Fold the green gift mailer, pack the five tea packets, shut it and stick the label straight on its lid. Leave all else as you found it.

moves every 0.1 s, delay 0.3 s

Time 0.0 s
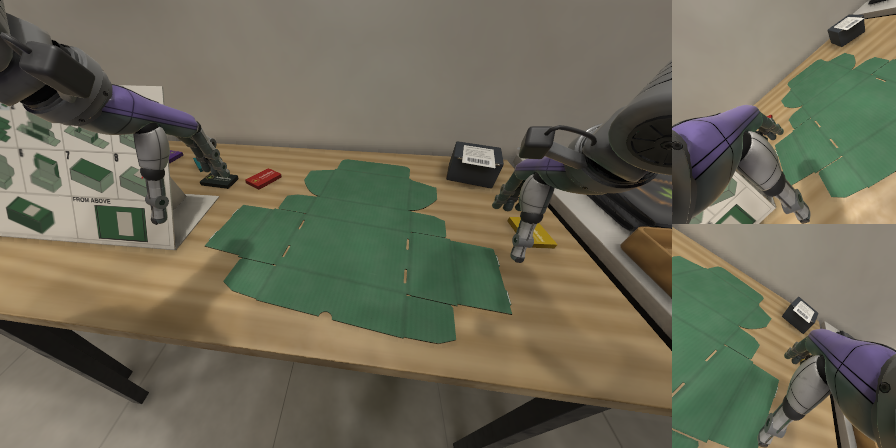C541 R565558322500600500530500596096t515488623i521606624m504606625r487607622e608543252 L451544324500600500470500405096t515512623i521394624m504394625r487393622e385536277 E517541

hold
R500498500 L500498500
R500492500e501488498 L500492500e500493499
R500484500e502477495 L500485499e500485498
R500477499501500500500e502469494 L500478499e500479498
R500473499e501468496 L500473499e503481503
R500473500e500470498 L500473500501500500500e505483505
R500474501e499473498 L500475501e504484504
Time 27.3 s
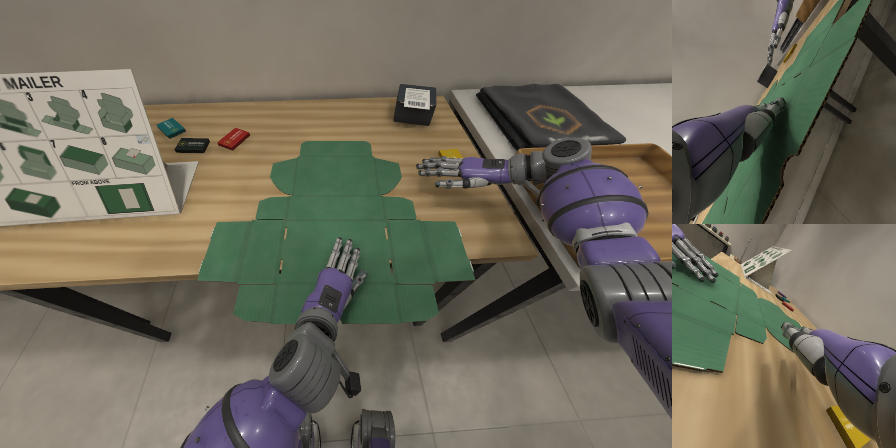C555 R573616359472595513414469540030t556604574i527643597m504653602r482645598e591571276 L497627301481588544454532417028t555395573i527356597m505347602r482355598e441599207 E500555

L498508504515500503500
L498508504514499503500t503503504e499499497
L498508504514499503500e496500503
R499500501 L498508505514500503500t504504504
R486502505500499500500 L499506504510500502500
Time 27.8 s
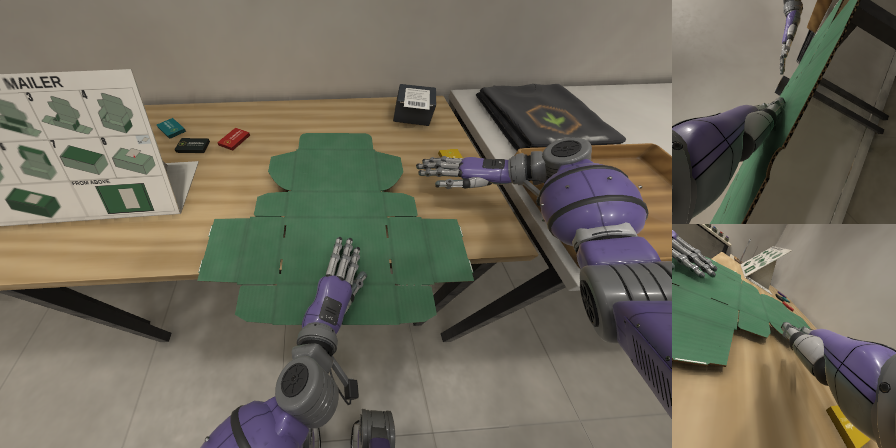C555 R573616359472595513414469540030t556604574i527643597m504653602r482645598e591571276 L497628303480575563453549426028t554395573i527356597m505347602r482355598e441598202 E500555

R470506510500498500500 L499504502
R460508513500497500500 Lt504503502i500499499
R459509513 Lt504503502i500501500
R458508512500498500500 Li500501500
R458507510500497500500
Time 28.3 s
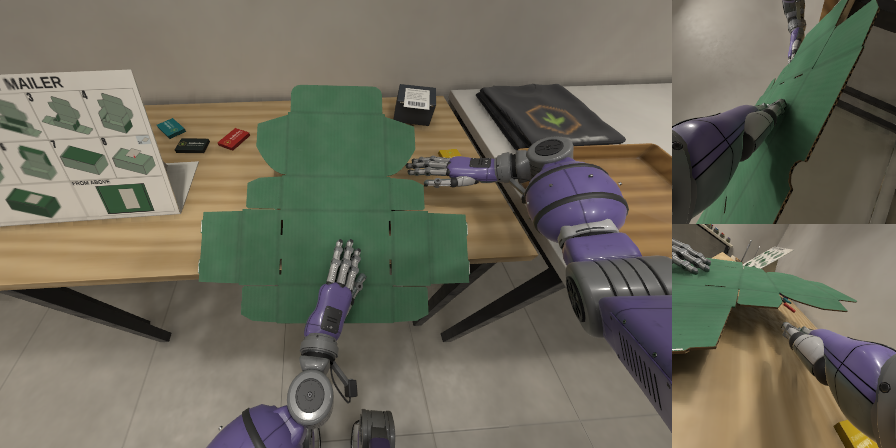C555 R565618361471595512413469538030t556604574i527643597m504653602r482645598e588572278 L497630305479564574453560435029t554396575i527356597m505347602r482355598e440598204 E500555

R456504508501496500500 Lt504502502
R456503506501496500500
R457502505500496500500 Lt505502501
R458503505500496500500 Lt505503502
R471502504500497500500 Lt505503501
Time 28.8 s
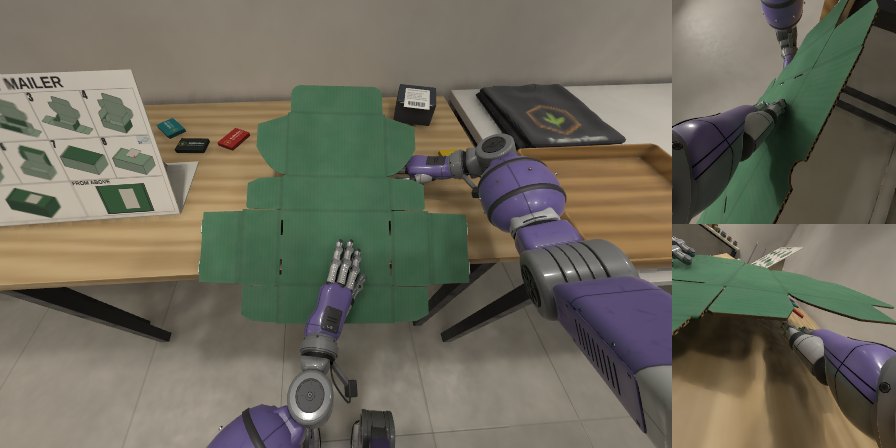C555 R543621366471595511411469533030t556604574i527643597m504653602r482645598e577573284 L497630305479564574453560435029t555396575i527357597m505347602r482355598e440598204 E500555

Lt506504502
Lt505503502
hold
L499502501499500502500
L498501500494500502500
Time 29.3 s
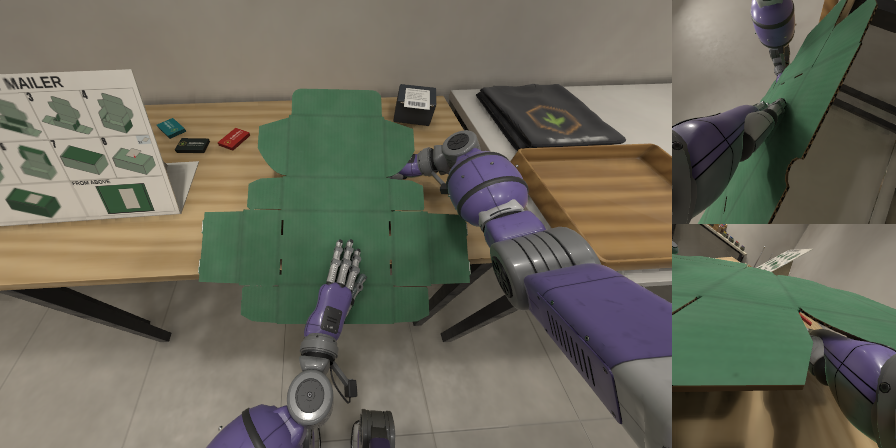C555 R529622368471595509409469529030t556604574i527643597m504653602r482645598e568573288 L497630305479564574453560435029t555396574i527357597m505347602r482355598e440598204 E500555

L498498498487499501500t506503501e506499493
R500500500 L499496496483499500500i500501501
L500496496482500500500
L500496496482501499500t504502501i500501502
L500496497483501498500t500501500m500500499
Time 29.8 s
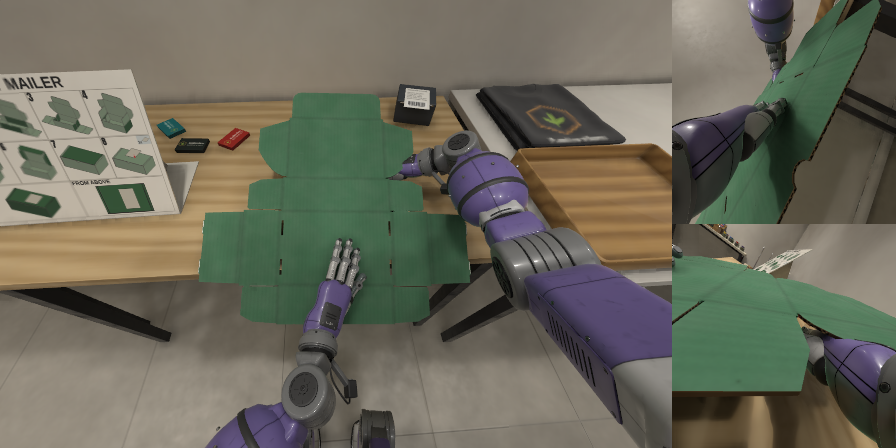C555 R529622368470595509410469529030t556604574i527643597m504653602r482645598e568573288 L497629304479571567454553429030t557397575i527356596m505347602r482355598e441598202 E500555

L501501497485502494500t496498499i501501502
L502506498486502490500i501502503m501501501
L502509498487503488500t498498499
R500499501 L502511498487503487500t498499500i503503504m503502502
R498493499500495499500 L501512498487503488500m503503505
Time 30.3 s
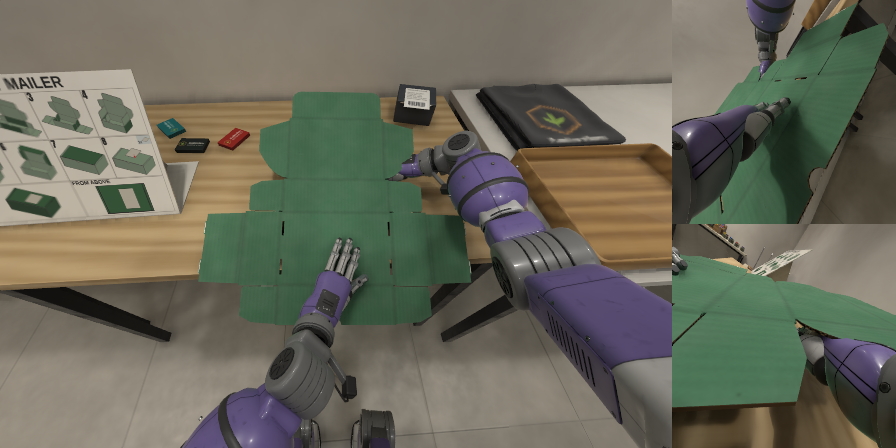C555 R529622368470595509410469529030t556604574i527643597m504653602r482645598e568573288 L498628300490589544455536418034t558398575i525354594m502344598r482355598e439599206 E500555

R495486497500490497500 L501513498486503488500t498499500i504504504m504504506r500502502
R494485494499488496500 L500513499488503492500i504504505m504506508r501504505
R495491490499489496500 Li503505506m505510513
R497494486499489496500t502500500 Li501506508m504511513r500505506
R498495483499490495500 Lt501500500i501506507m504511513r500507508
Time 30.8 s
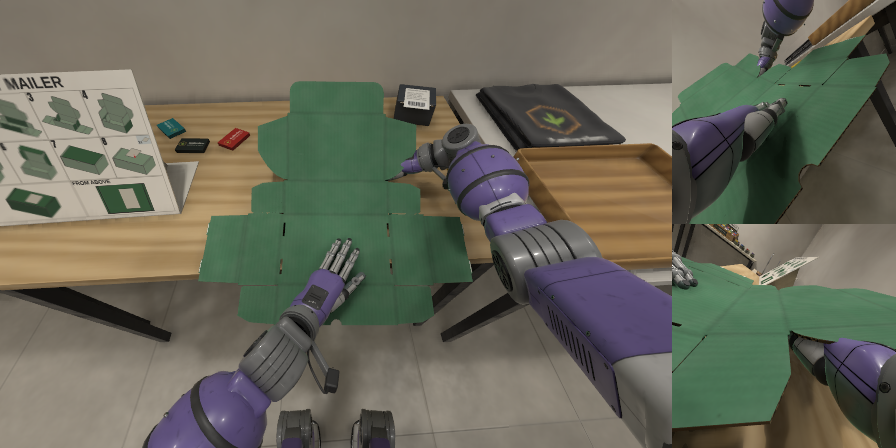C555 R528618366472596506406471519029t555604574i527643597m504653602r482645598e567570290 L500630299514594532459535416035t556396574i528353593m503340593r482349590e430598210 E500555

R498494477499491493500t501500500 Li500506507m504513514r500507508
R499494470499494491500 Li500507507m504511512r500507509
R500498465500496494500t501500500 L499511498i499507507m504510512r500507509
R499504463500498500500t504499499e521521470 Lt499500500i499505505m503510511r500507508
R498510466500499504500t504499498 Li499506506m503511512r500508509
